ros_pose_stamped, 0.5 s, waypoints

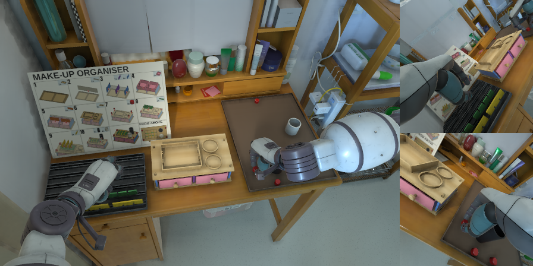R 580 53 794, 3 1 -100, 99 -15 2, 3, tips 21 41 153, 24 74 155, 9 55 79. L 647 506 892, 40 -13 -91, -66 65 -38, 20, tips 21 -38 153, 29 -78 155, 5 -78 154. Base. Camera 223 442 1605, 55 -26 -79, -39 -92 4
right_pose: {position: {x: 0.5803, y: 0.0530, z: 0.7944}, orientation: {x: 0.757, y: 0.653, z: 0.011, w: 0.006}}
right_gripper: {position: 0.0034}
right_thumb: {thumb_x: 0.0213, thumb_y: 0.0409, thumb_z: 0.1530}
right_index: {index_x: 0.0238, index_y: 0.0741, index_z: 0.1548}
right_middle: {middle_x: 0.0086, middle_y: 0.0554, middle_z: 0.0794}
left_pose: {position: {x: 0.6471, y: 0.5064, z: 0.8916}, orientation: {x: -0.396, y: 0.893, z: -0.142, w: 0.159}}
left_gripper: {position: 0.0201}
left_thumb: {thumb_x: 0.0211, thumb_y: -0.0376, thumb_z: 0.1531}
left_index: {index_x: 0.0293, index_y: -0.0779, index_z: 0.1548}
left_middle: {middle_x: 0.0054, middle_y: -0.0782, middle_z: 0.1542}
base: {forward: 0.0000, left: 0.0000, turn_left: 0.000}

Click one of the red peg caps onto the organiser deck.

right_pose: {position: {x: 0.5839, y: 0.0711, z: 0.8454}, orientation: {x: 0.757, y: 0.653, z: 0.011, w: 0.006}}
right_gripper: {position: 0.0000}
right_thumb: {thumb_x: 0.0223, thumb_y: 0.0491, thumb_z: 0.1505}
right_index: {index_x: 0.0247, index_y: 0.0659, index_z: 0.1524}
right_middle: {middle_x: 0.0086, middle_y: 0.0554, middle_z: 0.0793}
left_pose: {position: {x: 0.6471, y: 0.5064, z: 0.8914}, orientation: {x: -0.396, y: 0.893, z: -0.142, w: 0.159}}
left_gripper: {position: 0.0203}
left_thumb: {thumb_x: 0.0211, thumb_y: -0.0370, thumb_z: 0.1531}
left_index: {index_x: 0.0293, index_y: -0.0788, index_z: 0.1548}
base: {forward: 0.0000, left: 0.0001, turn_left: 0.000}
